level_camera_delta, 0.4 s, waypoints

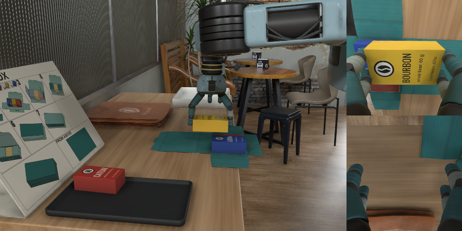R 160 248 1229, 0 100 0, -15 0 -99, 112, tips 19 -67 131, 19 66 131, -19 66 131, -19 -66 131. L 107 254 916, -1 100 -1, -99 -1 11, 96, tips 19 56 132, 19 -56 133, -19 -56 132, -19 57 133. Base. Camera 354, 0 25 97, 100 1 0

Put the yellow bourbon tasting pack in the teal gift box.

R500500501t500501500i500500500m500500500r500500500 L571515575501504500485t500489502i500517502m500517502r500483502
